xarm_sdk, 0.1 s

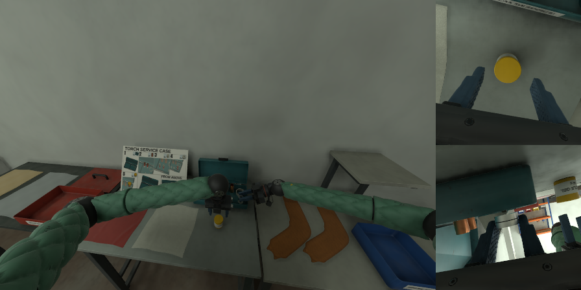R 715 -164 62, 9 92 -37, -100 9 0, 29. L 596 -30 93, 11 -2 -99, -18 -98 0, 65. Camera 155 -8 717, 87 -4 -49, -5 -100 0
right.set_servo_cartesian([714.7, -163.7, 62.3, 179.7, 68.1, -95.7])
right.set_gripper_position(226)
left.set_servo_cartesian([595.5, -29.9, 93.2, -180.0, -6.7, -10.4])
left.set_gripper_position(504)

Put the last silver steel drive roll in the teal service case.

right.set_servo_cartesian([715.7, -163.6, 60.2, 179.7, 68.1, -95.8])
right.set_gripper_position(3)
